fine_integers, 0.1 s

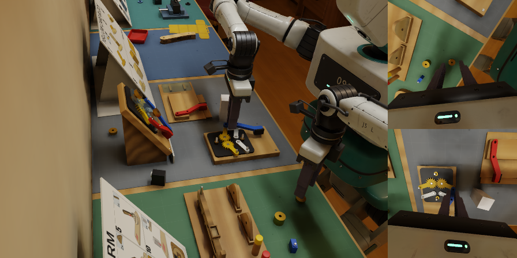R 341 -177 55, 0 0 -100, -27 -96 0, 13. L 283 112 56, 1 0 -100, -89 -45 -1, 44. Base. Camera 780 531 700, -31 -71 -64, -93 37 5
34144,-17739,5476,31124,-4253,-47,1267,28262,11193,5566,-26727,16449,-76,4355,0,0,0

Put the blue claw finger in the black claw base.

34144,-17740,5276,31131,-4280,-49,0,28261,11192,5566,-26727,16449,-76,4355,-15,2,-1
